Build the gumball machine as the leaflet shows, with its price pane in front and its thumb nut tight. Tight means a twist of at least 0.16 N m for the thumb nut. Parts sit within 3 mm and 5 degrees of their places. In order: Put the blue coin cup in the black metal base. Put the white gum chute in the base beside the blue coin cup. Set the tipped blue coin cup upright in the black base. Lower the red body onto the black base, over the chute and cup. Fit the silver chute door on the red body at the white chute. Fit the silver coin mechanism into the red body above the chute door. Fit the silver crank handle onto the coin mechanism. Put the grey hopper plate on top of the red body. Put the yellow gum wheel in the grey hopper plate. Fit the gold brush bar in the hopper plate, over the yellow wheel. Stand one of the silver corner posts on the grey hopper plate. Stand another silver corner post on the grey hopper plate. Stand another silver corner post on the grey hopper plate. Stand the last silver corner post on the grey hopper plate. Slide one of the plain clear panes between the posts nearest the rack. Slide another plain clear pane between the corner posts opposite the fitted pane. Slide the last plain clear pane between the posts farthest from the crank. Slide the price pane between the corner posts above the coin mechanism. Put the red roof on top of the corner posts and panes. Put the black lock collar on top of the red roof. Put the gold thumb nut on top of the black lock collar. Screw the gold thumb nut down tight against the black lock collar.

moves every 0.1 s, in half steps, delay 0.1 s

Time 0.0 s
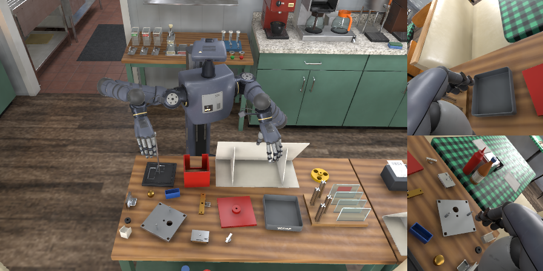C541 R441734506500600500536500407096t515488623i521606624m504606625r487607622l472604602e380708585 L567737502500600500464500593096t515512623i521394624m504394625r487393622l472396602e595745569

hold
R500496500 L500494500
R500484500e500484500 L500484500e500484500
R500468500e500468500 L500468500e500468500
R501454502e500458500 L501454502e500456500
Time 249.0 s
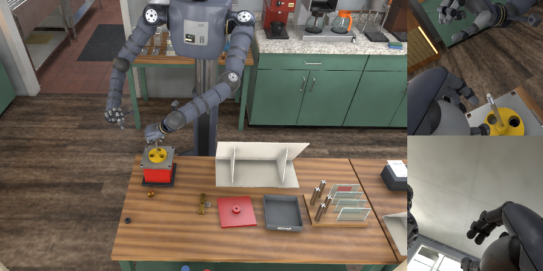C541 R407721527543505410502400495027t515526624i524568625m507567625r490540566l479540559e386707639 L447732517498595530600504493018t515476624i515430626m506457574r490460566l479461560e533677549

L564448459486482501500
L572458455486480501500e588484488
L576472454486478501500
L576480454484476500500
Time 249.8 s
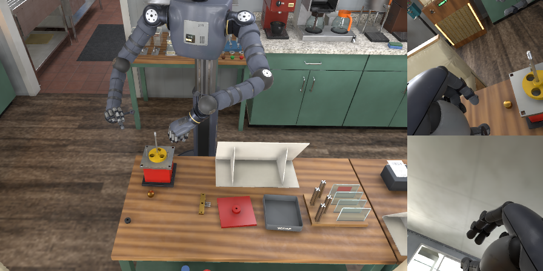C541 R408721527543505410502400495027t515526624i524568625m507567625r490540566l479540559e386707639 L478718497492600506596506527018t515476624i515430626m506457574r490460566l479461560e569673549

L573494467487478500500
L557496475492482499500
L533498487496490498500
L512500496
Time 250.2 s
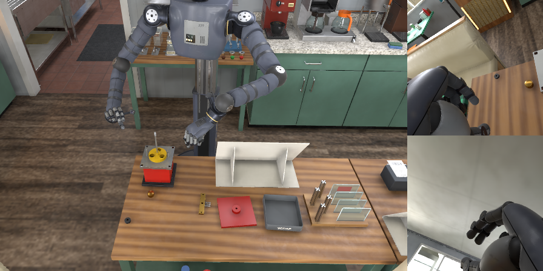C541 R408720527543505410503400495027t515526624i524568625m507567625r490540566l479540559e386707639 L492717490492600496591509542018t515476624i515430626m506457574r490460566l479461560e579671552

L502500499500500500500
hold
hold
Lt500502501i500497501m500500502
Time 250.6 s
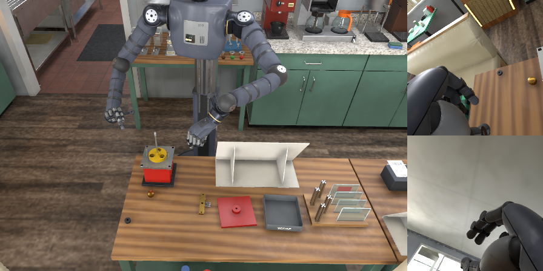C541 R407721527543505410502400495027t515526624i524568625m507567625r490540566l479540559e386707639 L493717490492600496590509542018t515476624i515430626m506457574r490460566l479461560e579672552

Lt500511502i500487502m499500514
L498500501t500524501i503478501m499484536
Lt500531498i506472498m498452547
Lt500526497i505479497m500440536
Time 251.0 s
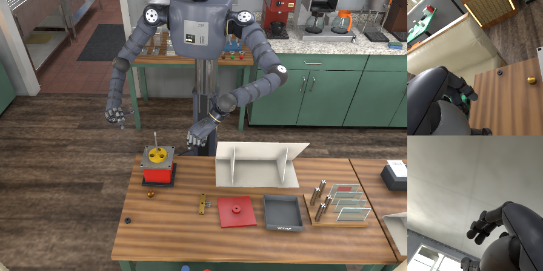C541 R408721527543505410502400495027t515526624i524568625m507567625r490540566l479540559e386707639 L493717490492600496590509542045t515492626i516413628m505452600r490460566l479461560e579672552

Li506486497m501458515
Lm502476501
hold
hold
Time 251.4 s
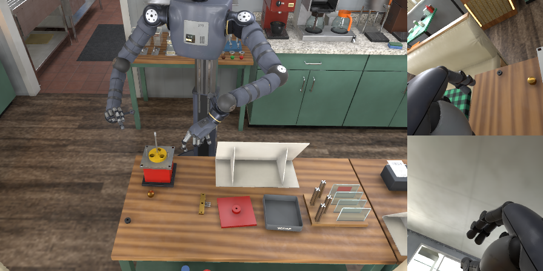C541 R408720527543505410502400495027t515526624i524568625m507567625r490540566l479540559e386707639 L493717490492600496590509542096t515512623i523395624m506398625r490460566l479461560e579672552

B500500498
B500500493
B500500487
B500500481
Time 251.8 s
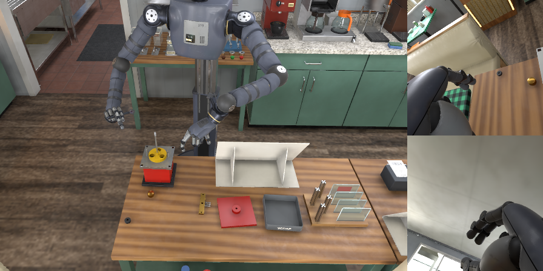C541 R406720528542505409502400495027t515526624i524568625m507567625r490540566l479540559e386707641 L491717490492600496591509541096t515512623i524394624m506394625r490460566l479461560e577672550

B500500476
R497500503 B500500470
L498500501 B500500465
B500500459
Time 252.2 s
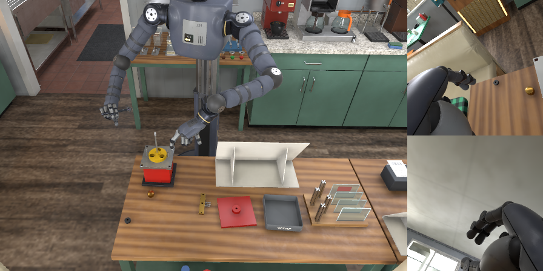C541 R396721536534505406502400495027t515526624i524568625m507567625r490540566l479540559e385707651 L478717491492600497594509533096t515512623i524394624m506394625r490460566l479461560e567672544

L498500501 B500500454
B500500450
R498500501 B500500445
L498500501 B500500441
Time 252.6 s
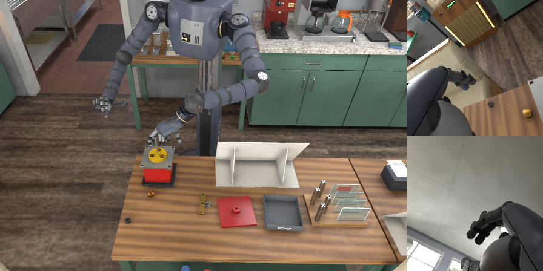C541 R380720552520505402501400495027t515526624i524568625m507567625r490540566l479540559e386707668 L454718496492600498598509519096t515512623i524394624m506394625r490460566l479461560e550672534

B500500437
L498498501 B500500433
B500500429
R500500503 B500500426
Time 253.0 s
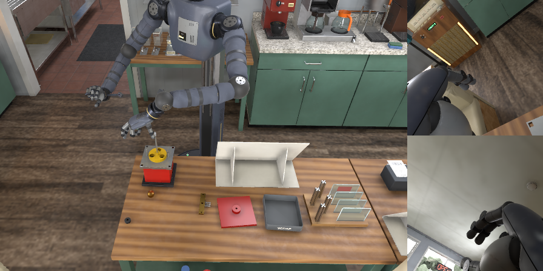C541 R362721577500505400500400495027t515526624i524568625m507567625r490540566l479540559e392707691 L423717507491600500600509499096t515512623i524394624m506394625r490460566l479461560e524672526

B500500424
B500500422
B500500420
B500500418
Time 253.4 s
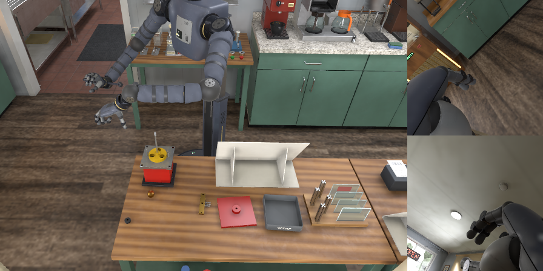C541 R348721612477505403499400495027t515526624i524568625m507567625r490540566l479540559e404707715 L391717529492600502597509476096t515512623i524394624m506394625r490460566l479461560e493672523

R500500500500502500500 B500500417
B500500416
R501498502 B500500415
L501500502 B500500415
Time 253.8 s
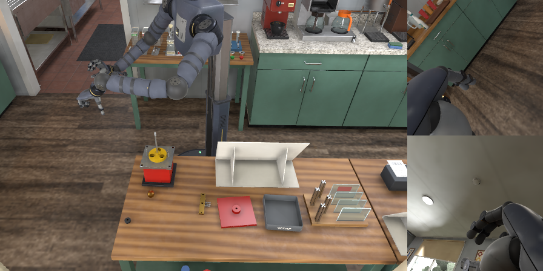C541 R342721651452505412498400495027t515526624i524568625m507567625r490540566l479540559e423707737 L363717560493600504587509452096t515512623i524394624m506394625r490460566l479461560e459672528

B500500416
B500500418
R502500499 B500500419
B500500420
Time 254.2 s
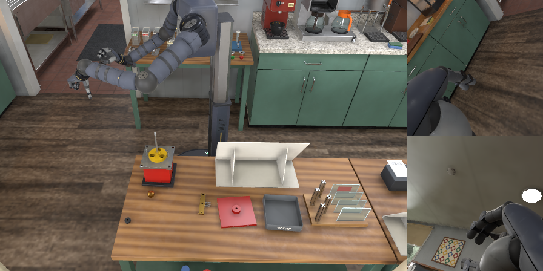C541 R347721690431505427496400496027t515526624i524568625m507567625r490540566l479540559e446707753 L343718597494600506572508431096t515512623i524394624m506394625r490460566l479461560e429672542

B500500422
B500500425
B500500428
B500500431
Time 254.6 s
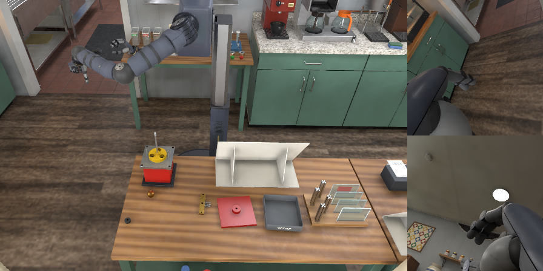C541 R360721725416505446496400497027t515526624i524568625m507567625r490540566l479540559e471707761 L334718635495600507554508416096t515512623i524394624m506394625r490460566l479461560e405672561

B500500435
B500500439
B500500443
L500500497 B500500448
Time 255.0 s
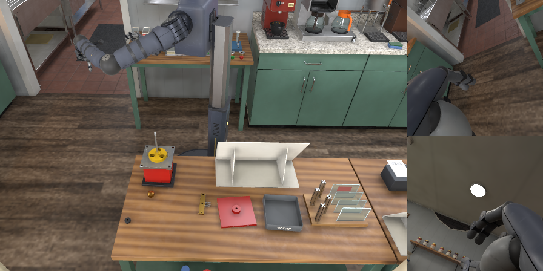C541 R376721750407505463495400498027t515526624i524568625m507567625r490540566l479540559e492707764 L334717667497600508536508407096t515512623i524394624m506394625r490460566l479461560e389672580

R499498498 B500500453
B500500458
B500500462
R500500497 B500500468
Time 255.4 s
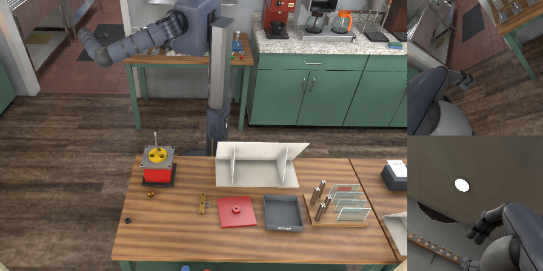C541 R391720766403505477495400499027t515526624i524568625m507567625r490540566l479540559e507707764 L337718690498600508523509403096t515512623i524394624m506394625r490460566l479461560e380672595

L499498498 B500500473
R499500498500498500500 B500500479
B500500485
R497500497 L499500496 B500500491
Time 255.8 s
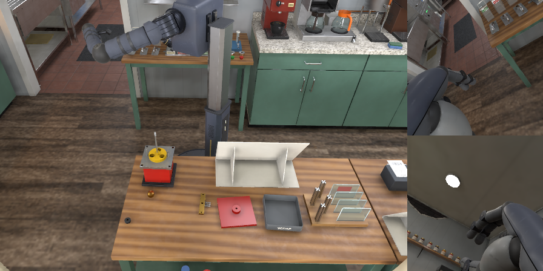C541 R400720774402505483495400499027t515526624i524568625m507567625r490540566l479540559e514707763 L341717702499600508515509402096t515512623i524394624m506394625r490460566l479461560e376672603

hold
B493500500
B481500500
R506496498 B468500500
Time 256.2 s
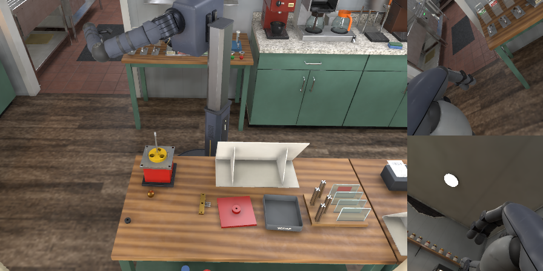C541 R402721774401506484494400499027t515526624i524568625m507567625r490540566l479540559e518707761 L342718703499600508514508401096t515512623i524394624m506394625r490460566l479461560e379672601

B457500500
B448500500
L509494495 B442500500
B439500500
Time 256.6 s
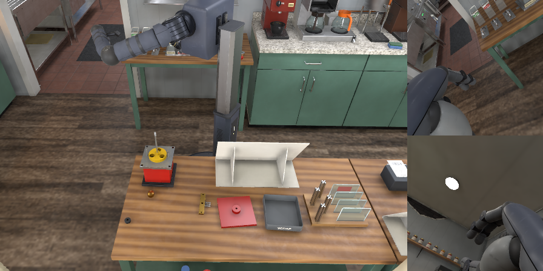C541 R420720763401505484495400499027t515526624i524568625m507567625r490540566l479540559e536707750 L360717692499600508514509401096t515512623i524394624m506394625r490460566l479461560e398672590

B440500500
B443500500
B449500500
B458500500
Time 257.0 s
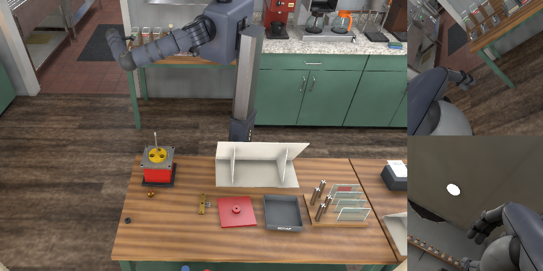C541 R443720750401505485495400499027t515526624i524568625m507567625r490540566l479540559e558707737 L383717679499600509514509401096t515512623i524394624m506394625r490460566l479461560e419672577

B469500500
B482500500
B494500501
B500500506
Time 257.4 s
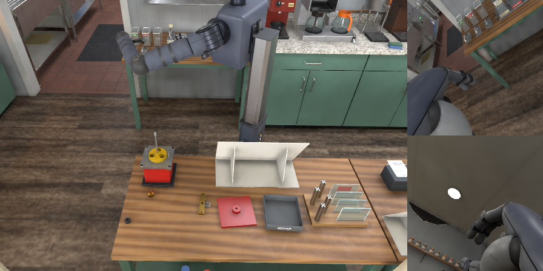C541 R454720743401505485495400499027t515526624i524568625m507567625r490540566l479540559e566707732 L394717672498600509514509401096t515512623i524394624m506394625r490460566l479461560e427672572

B501500514
B501500523
R502496493 B501500530
L502498493 B500500537
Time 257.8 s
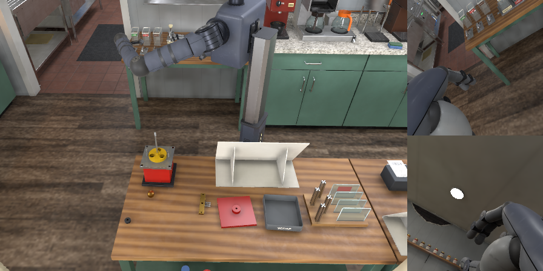C541 R446721740402505480495400499027t515526624i524568625m507567625r490540566l479540559e558707733 L390718666498600508519508402096t515512623i524394624m506394625r490460566l479461560e430672565

L499500496 B500500544
L499502498500498500500 B500500551
B500500557
R499500498 L499500498 B500500563
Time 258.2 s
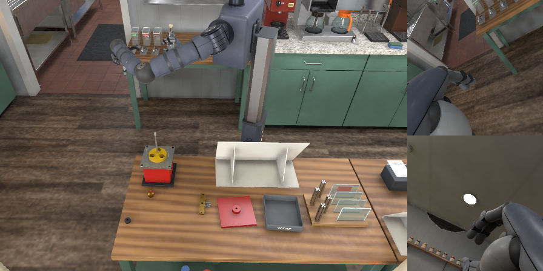C541 R430721724406505466495400498027t515526624i524568625m507567625r490540566l479540559e541707734 L385718642497600508534508406096t515512623i524394624m506394625r490460566l479461560e441672548

B500500568
B500500572
L502500499 B500500575
L502500499 B500500577
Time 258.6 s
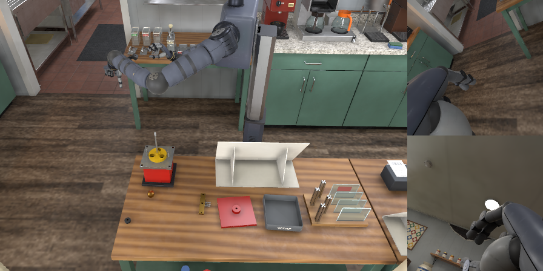C541 R412721696416505447496400497027t515526624i524568625m507567625r490540566l479540559e517707729 L385717607495600507553509415096t515512623i524394624m506394625r490460566l479461560e460672526

B500500579
R502498499 B500500581
B500500582
B500500582
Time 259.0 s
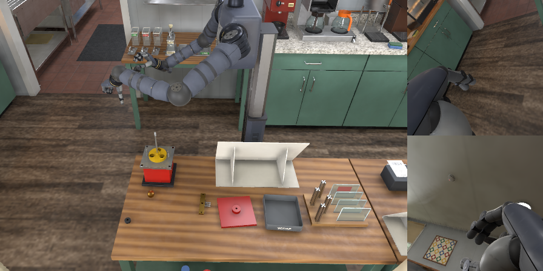C541 R398720660431505428496400496027t515526624i524568625m507567625r490540566l479540559e492707719 L394718567494600506572509431096t515512623i524394624m506394625r490460566l479461560e486672507

B500500580
B500500578
B500500575
B500500571
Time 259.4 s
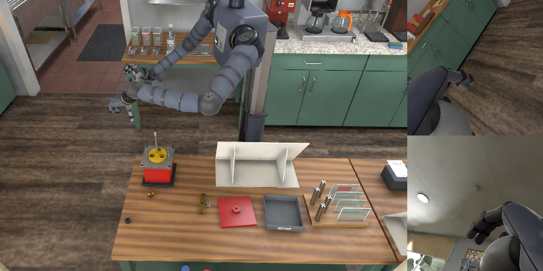C541 R393720623451505413497400495027t515526624i524568625m507567625r490540566l479540559e470707703 L412718532492600504586509450096t515512623i524394624m506394625r490460566l479461560e516672496

B500500567
B500500562
B500500557
R500500503 B500500551
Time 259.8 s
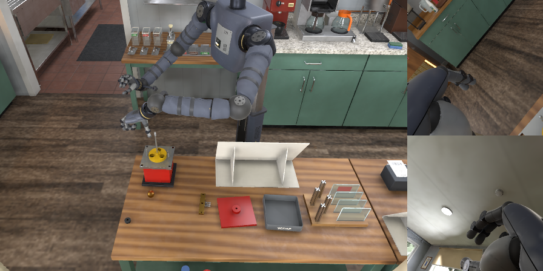C541 R396720592469505405499400495027t515526624i524568625m507567625r490540566l479540559e456707686 L433718506492600503595509469096t515512623i524394624m506394625r490460566l479461560e541672492

B500500544
L497500503 B500500536
B500500529
B500500522
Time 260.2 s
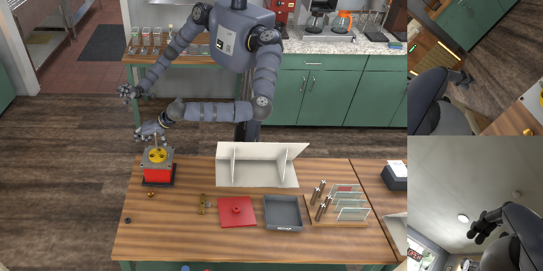C541 R402720573482505402499400495027t515526624i524568625m507567625r490540566l479540559e450707675 L449718493491600502598509481096t515512623i524394624m506394625r490460566l479461560e556672492

R498500504 B500500514
L500498503
hold
hold
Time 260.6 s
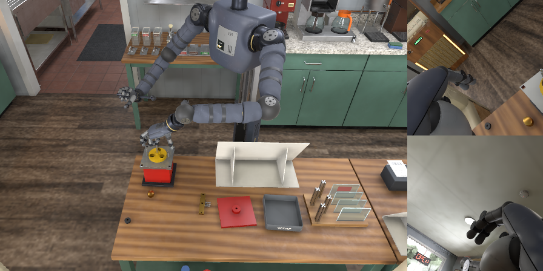C541 R403720568485505401499400495027t515526624i524568625m507567625r490540566l479540559e448707673 L453717490491600501598509485096t515512623i524394624m506394625r490460566l479461560e559672493

hold
hold
hold
L521510494t500493501i500511501m500509500
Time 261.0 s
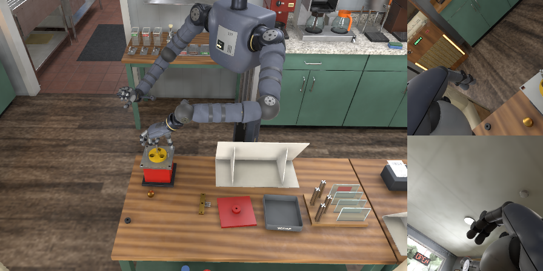C541 R403720568485505401499400495027t515526624i524568625m507567625r490540566l479540559e448707673 L453717490491600501598509485096t515512623i524394624m506394625r490460566l479461560e559672493

L542520485499498498500t500489501i500516501m500513500
L558532477500496497500t500485501i500514501m500513500
L568540473t500487500i500512500m500513500
L570546472500496497500t500488500i500512500m500512500
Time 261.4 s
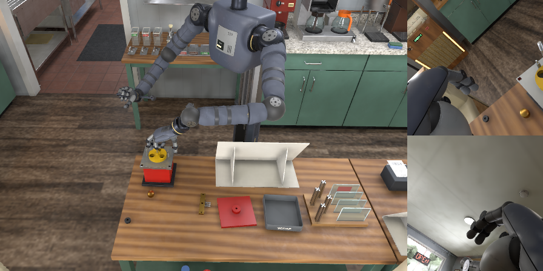C541 R403720569485505401499400495027t515526624i524568625m507567625r490540566l479540559e448707673 L463723486493600501599507486076t515499624i524410625m506407625r490460566l479461560e570673492

L567548472500496497500t500487500i500511500m500512500
L563552473500496497500t500497500i500499500m500501500
L558558474499496496500t501489500i500503500m500503500r500500499l500500499
L557568475499496496500t500499500i500504500m500503500r499500500l500501500
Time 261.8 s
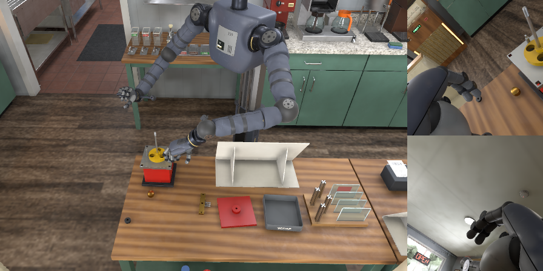C541 R403720568485505401499400495027t515526624i524568625m507567625r490540566l479540559e448707673 L478734480495600501599505489056t515488624i524418626m506417625r490460566l479461560e580675494

L555576476500496497500t500496500i500505500
L548580480t500499500i500503500m500505500e519516511
L540582483t500490498i500504499m500504499r500500499l500500499
L536584487499500498500t501479496i499510498m500509498r501500497l501500497
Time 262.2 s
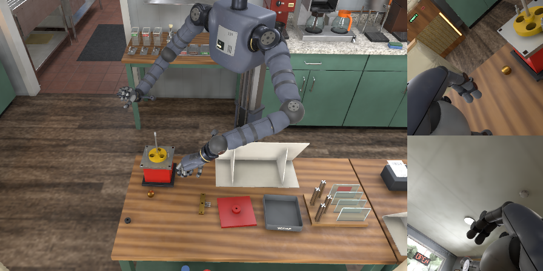C541 R403720568485505401499400495027t515526624i524568625m507567625r490540566l479540559e448707673 L489751475496600500600504491046t515484624i523423626m506422625r490460566l479461560e585680496

L532586492t500497500i500502500m500502500r501500500l500499500
L529586495500498497500t500507501i500497500m500499501r500500501l500500501
L525586493i501494501
L518586493
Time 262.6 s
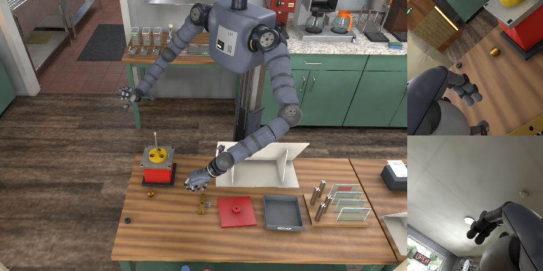C541 R403720568485505401499400495027t515526624i524568625m507567625r490540566l479540559e448707673 L496770473498600501600502492038t515478624i523426625m506425625r490460566l479461559e582688501

L515586496
L509570498m500499500
L503548500
L501524502
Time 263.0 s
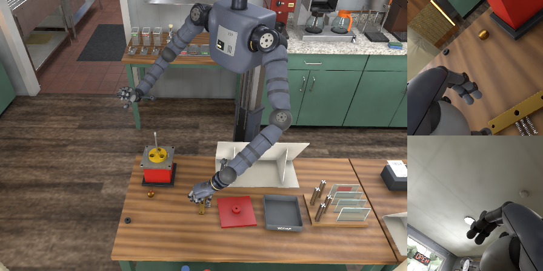C541 R403720568485506401499400495027t515526624i524568625m507567625r490540566l479540559e448707673 L498787472498600501600502492044t515482624i524424625m506424625r490460566l478461560e575697507

hold
L502500499
hold
L500500500t500497500i500503500m500504500
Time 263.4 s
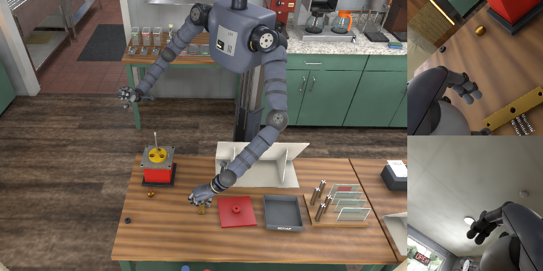C541 R403720568485505401499400495027t515526624i524568625m507567625r490540566l479540559e448707673 L499789472498600501600502492044t515482624i524424625m506424625r490460566l478461560e575698507

L501506502t500492499m500503499r500500499l501500499
L504514505t500497500m500503500r500499500l501500500
L504522505501498502500t500492499i499504499m500504499r500500499l500500499
L503530503t501483496i499510498m500509498r500500497l500500498
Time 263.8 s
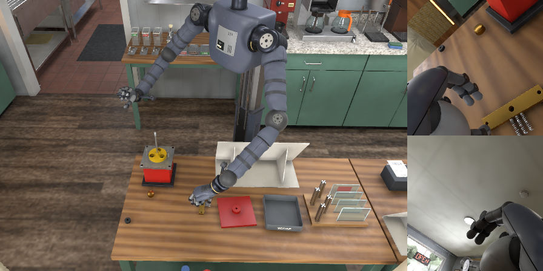C541 R403720568485505401499400495027t515526624i524568625m507567625r490540566l479540559e448707673 L499791472498600501600502492036t515478624i524427625m506427625r490460566l479461559e574699509

L503532503500500503500t500498500i500502500m500501500r500500501l500499500
L501532502t499507501i501497501m500497501r500500501l500500501
L500530500t499512503
L500528500501498502500
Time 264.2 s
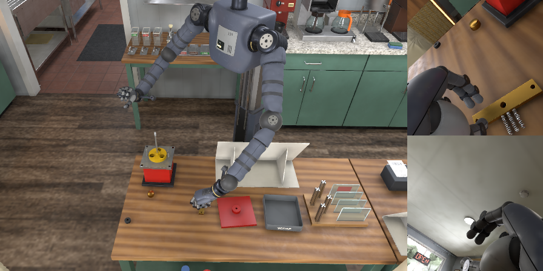C541 R403720568485505401499400495027t515526624i524568625m507567625r490540566l479540559e448707673 L500798473496600501600504493031t515475623i524429625m506429625r490460566l479461559e567703513

L500522500i500499500
L501516502
L503510500
hold
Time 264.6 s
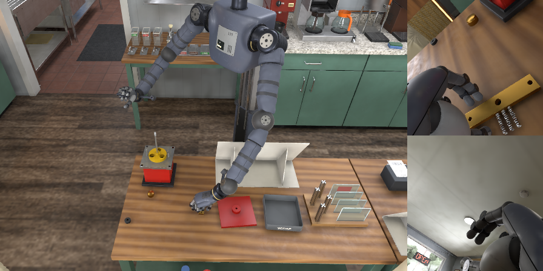C541 R403720569485505401499400495027t515526624i524568625m507567625r490540566l479540559e448707673 L499801473496600501600504494037t515479625i524427625m506427625r490460566l478461560e562704514

L501510502
hold
hold
L501512502t499499500
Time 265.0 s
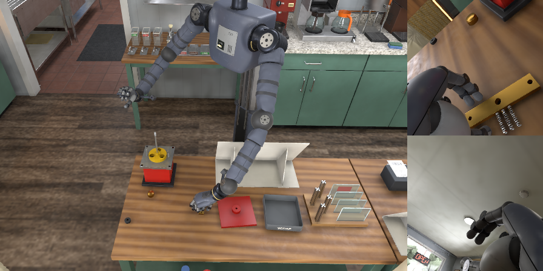C541 R403720569485505401499400495027t515526624i524568625m507567625r490540566l479540559e448707673 L499801473496600501600504494037t516479624i524427625m506427625r490460566l478461560e562704514

L501516502
L500518503t498499500
L499520506
Lt497497500
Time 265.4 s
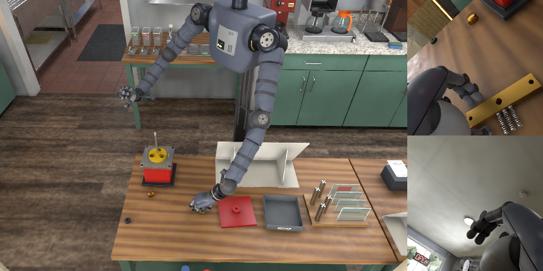C541 R404720569485505401500400495027t515526624i524568625m507567625r490540566l479540559e448707673 L499802472497600501600503494039t517481624i524427625m506427625r490460566l478461560e558703515

L502520506500502503500t496496500
Lt496495500
hold
L504520505500502503500t495494500
